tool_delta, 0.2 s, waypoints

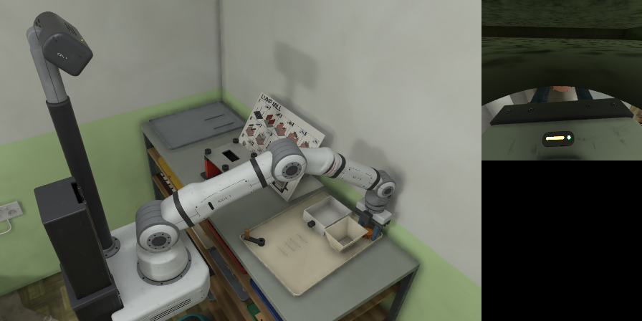R 446 1000 916, 0 100 0, 61 0 -80, 47. Base. Camera 1018, 0 60 80, 100 0 0

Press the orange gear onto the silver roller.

R500500495500500500491 B500500500
